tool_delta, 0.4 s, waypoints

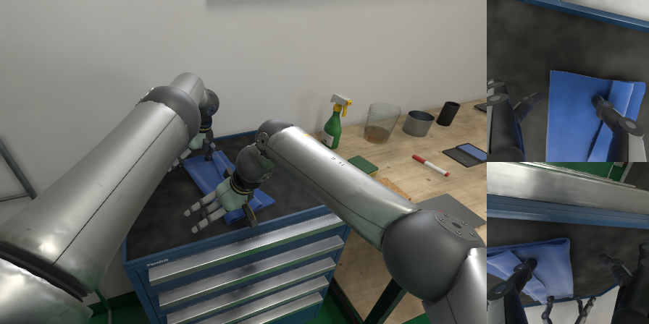R -51 542 491, -32 90 28, -82 -12 -55, 99, tips 0 -59 145, 23 102 129, 0 58 146, -23 103 129. L -164 542 714, -25 96 14, 83 14 54, 76, tips 0 47 145, 23 -98 133, 0 -46 147, -23 -100 131. Camera 1532, 0 61 79, 100 0 0

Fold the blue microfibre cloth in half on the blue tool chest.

R501487498502500500502t500498500i500500500m500500500r500500500 L502513499500500500501t500501499i500495495m500500499r500498498
